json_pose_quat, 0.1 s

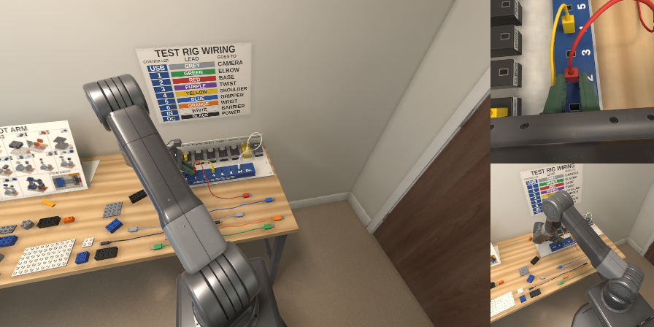R 610 77 70, 0 -63 -77, -100 1 0, 16. Base. Head -12 44. Camera -88 -16 755, 70 -15 -70, -21 -98 0
{"arm": {"position": [0.610, 0.077, 0.070], "rotation": [0.238, 0.661, -0.670, 0.238], "gripper": 0.016}, "base": [0.000, 0.000, 0.000], "head": [-0.209, 0.769]}

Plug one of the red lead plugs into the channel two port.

{"arm": {"position": [0.610, 0.077, 0.066], "rotation": [0.238, 0.662, -0.671, 0.237], "gripper": 0.000}, "head": [-0.207, 0.767]}
